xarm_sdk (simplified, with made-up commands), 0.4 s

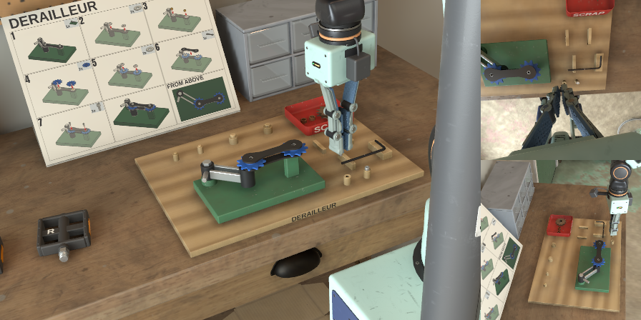R 392 -28 983, 1 0 -100, 20 -98 0, 6. Base. Camera -425 452 1555, 79 -29 -53, -40 -91 -9
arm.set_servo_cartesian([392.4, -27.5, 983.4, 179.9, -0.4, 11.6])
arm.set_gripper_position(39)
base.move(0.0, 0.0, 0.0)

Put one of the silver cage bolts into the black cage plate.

arm.set_servo_cartesian([403.8, 8.9, 1011.4, 179.9, 0.1, 49.9])
arm.set_gripper_position(2)
base.move(0.0, -0.1, 0.0)
